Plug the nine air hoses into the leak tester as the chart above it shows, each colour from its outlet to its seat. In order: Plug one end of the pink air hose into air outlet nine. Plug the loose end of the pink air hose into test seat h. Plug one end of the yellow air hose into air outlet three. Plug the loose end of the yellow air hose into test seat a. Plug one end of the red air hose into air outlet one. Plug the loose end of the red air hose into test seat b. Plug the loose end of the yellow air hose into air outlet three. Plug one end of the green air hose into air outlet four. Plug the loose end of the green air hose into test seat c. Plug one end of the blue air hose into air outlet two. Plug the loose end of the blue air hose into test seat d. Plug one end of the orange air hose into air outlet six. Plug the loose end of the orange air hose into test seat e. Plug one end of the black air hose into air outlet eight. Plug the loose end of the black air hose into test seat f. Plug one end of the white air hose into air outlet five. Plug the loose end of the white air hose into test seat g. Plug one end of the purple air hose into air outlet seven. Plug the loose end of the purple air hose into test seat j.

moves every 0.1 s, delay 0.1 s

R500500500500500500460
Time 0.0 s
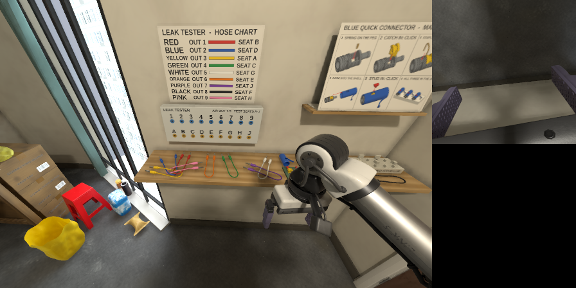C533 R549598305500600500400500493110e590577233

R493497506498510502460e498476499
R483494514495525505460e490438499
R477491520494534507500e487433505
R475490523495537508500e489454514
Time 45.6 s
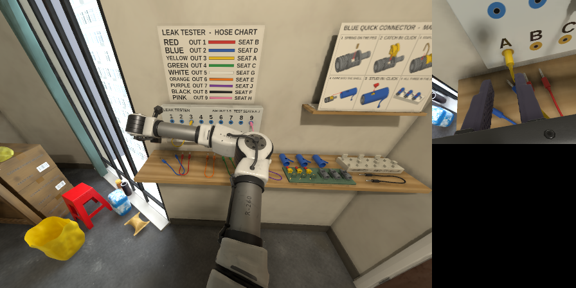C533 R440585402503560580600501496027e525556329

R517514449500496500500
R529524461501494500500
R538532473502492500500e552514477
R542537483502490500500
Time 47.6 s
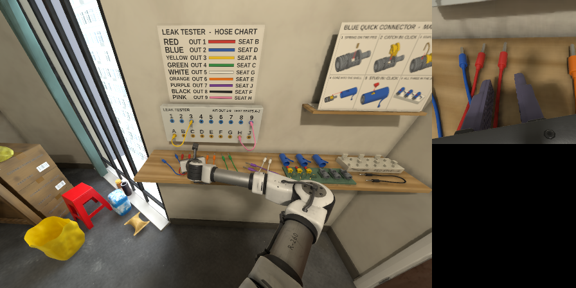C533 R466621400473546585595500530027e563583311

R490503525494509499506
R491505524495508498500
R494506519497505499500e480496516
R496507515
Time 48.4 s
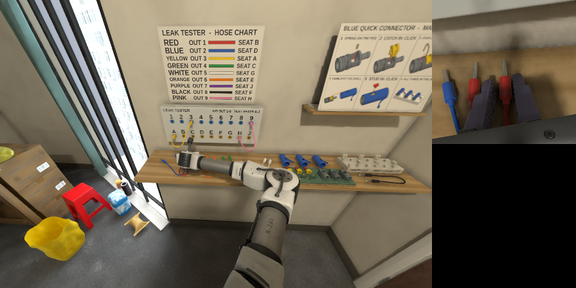C533 R461626416485555582598501517023e548583323

hold
hold
hold
R502499499
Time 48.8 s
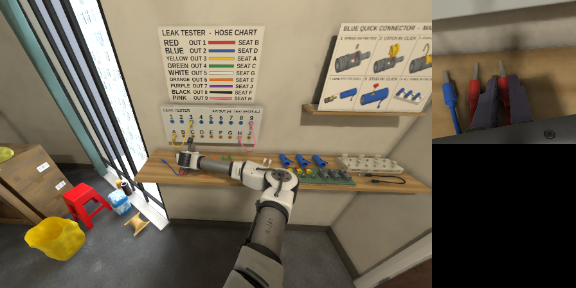C533 R460626416485555582598501517013e547583323

R510490494
R520480489501501500500
R531478487500503500500e523485483
R538483486500505500500e526486479
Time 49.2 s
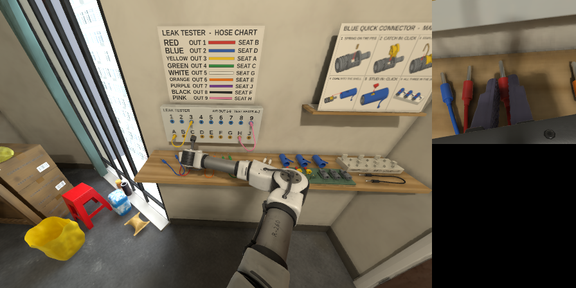C533 R467621413486554583599501516013e551581320

R542486485500506500500e527488476
R542485485500506500500e524488476
R536476488500507500500
R528467491500508500500
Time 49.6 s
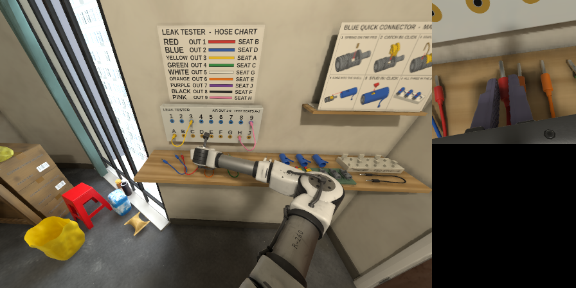C533 R483614407492554584600501509013e563575310

R517459495499507499500
R508455498499506499500e496471497
R502453500500507500500e492470500
R500453500500507500500e489472502
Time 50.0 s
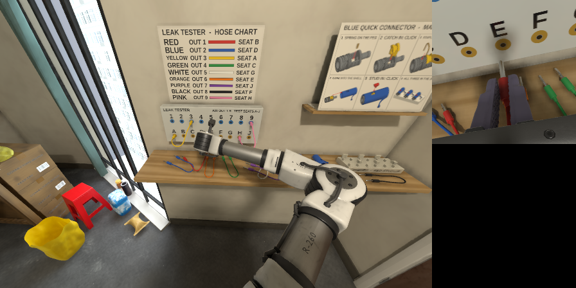C533 R491595405502554584600500497013e566565306

R500453500500507500500e488473502
R500454500500507500500e487477503
R498454500500508500500e485488509
R496454500500509500500e481491513
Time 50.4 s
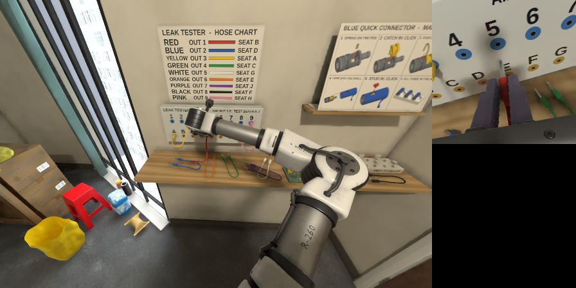C533 R491574405511554583599500486013e560553307

R494454500500510500500e477493517
R493454500500510499500e474487515
R493460500500509499500e474486513
R494466500501508500500e477493513
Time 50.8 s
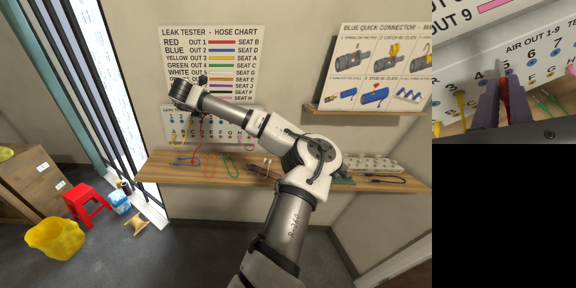C533 R488554405523555580596500472013e551549313

R496478500501505500500e485498509
R498490501500503500500
R500496501
R500499500
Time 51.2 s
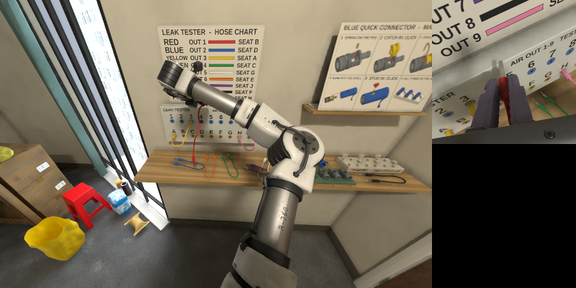C533 R487546405529555579594500466013e543547317

hold
hold
hold
hold
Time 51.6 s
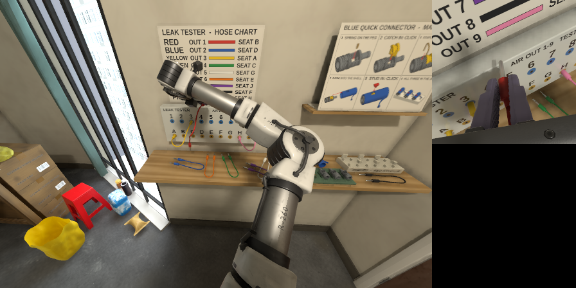C533 R487546405529555579594500466013e543546317

hold
hold
hold
hold
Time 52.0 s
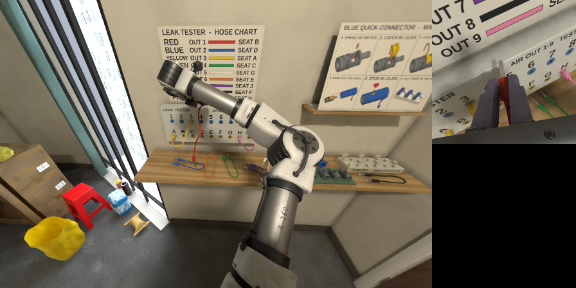C533 R487546405529555579594500466013e543546317

hold
hold
hold
hold
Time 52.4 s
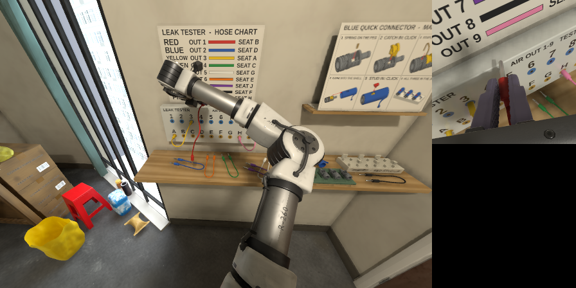C533 R487546405529555579594500466013e543546317

hold
hold
hold
hold
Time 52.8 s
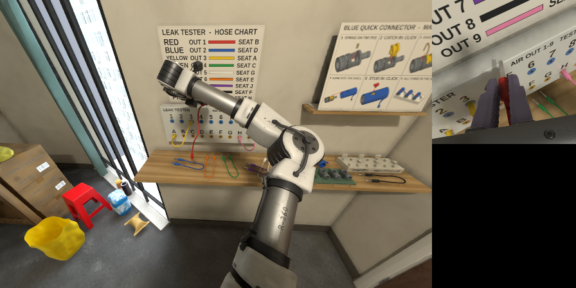C533 R487546405529555579594500466013e543546317

hold
hold
hold
hold
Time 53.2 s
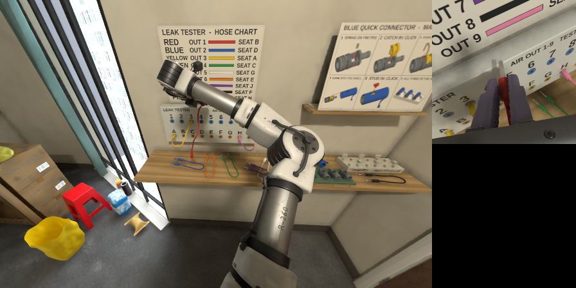C533 R487546405529555579594500466013e543546317

hold
hold
hold
hold
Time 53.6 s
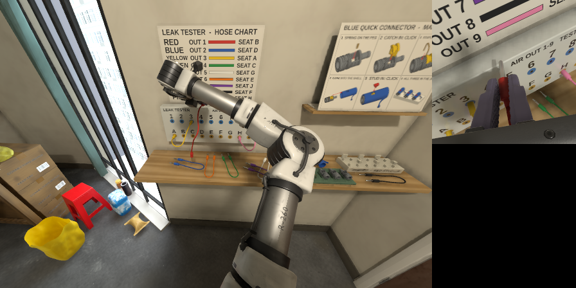C533 R487546405529555579594500466013e543546317

hold
hold
hold
hold
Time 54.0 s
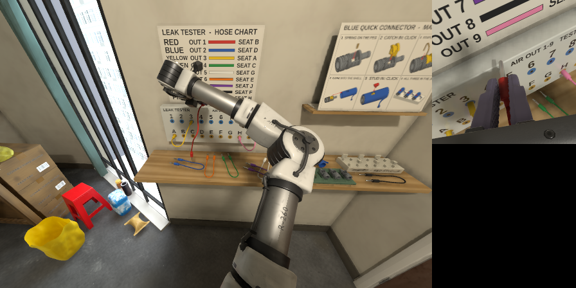C533 R487546405529555579594500466013e543546317

hold
hold
hold
R480500484500494500500
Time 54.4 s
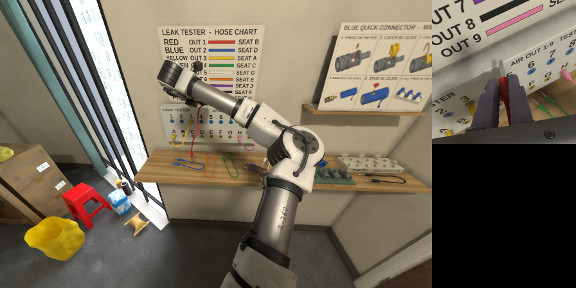C533 R487546405529555579594500466013e543546317

R459500468500489500500
R449501467500487500500
R446503476500488500500
R442504488500489500500
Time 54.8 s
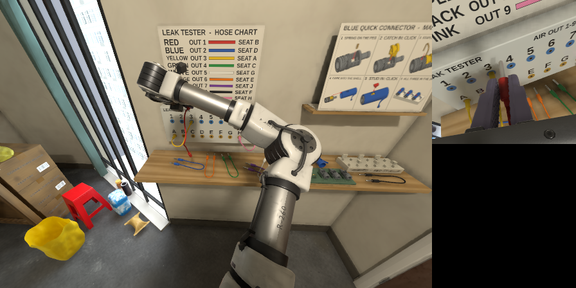C533 R470547393516554582598500481013e542546317

R441505498500490500500
R445510510500492500500
R455518519500493500500
R476530525
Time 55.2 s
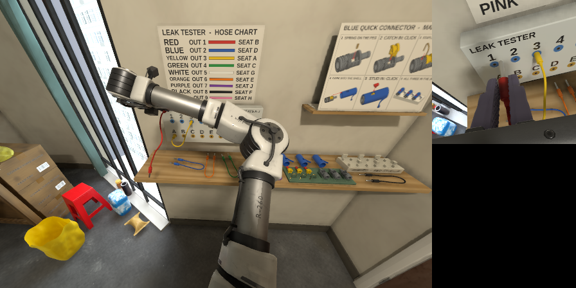C533 R446550394506554584600500494013e528545323

R495539525
R503543520
R503541514
R502530514
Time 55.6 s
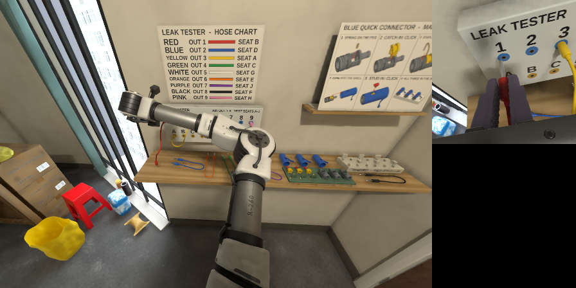C533 R442567403503554584600500496013e524553328

R502518516
R501509511
R500503504
hold
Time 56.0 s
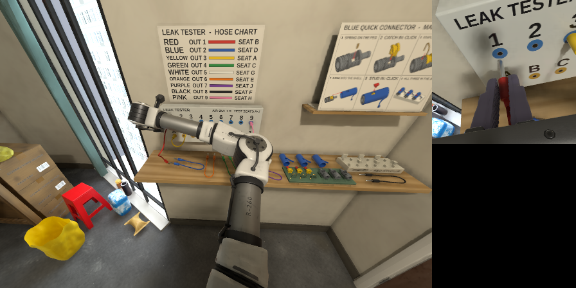C533 R443574408503554584600500496013e524558329

hold
R500500502
R501500504499501500500
R501500507
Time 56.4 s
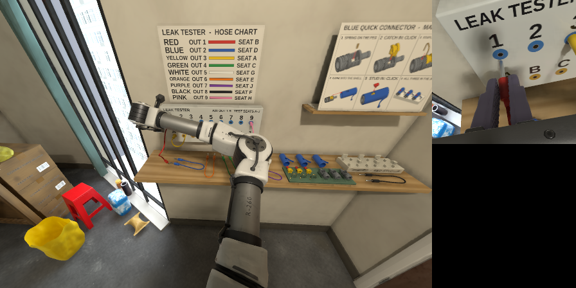C533 R443574409503554584600500496013e524558329

R500499509
R500500511
R501500513
R501500515
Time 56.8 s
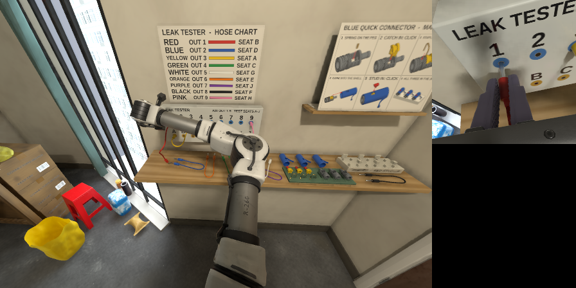C533 R443574413504555583600500495013e522558330

R501500517
R501500517
R501500517
R501500513
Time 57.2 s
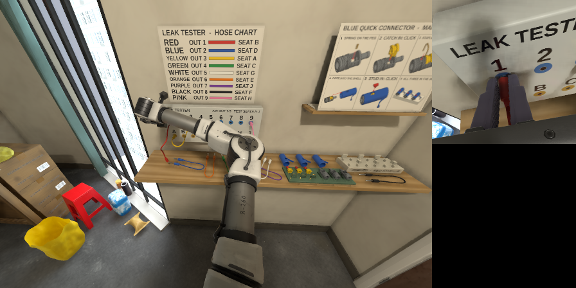C533 R443574419504556583600500495013e520559331

hold
hold
R501500504502500501515
R501500501
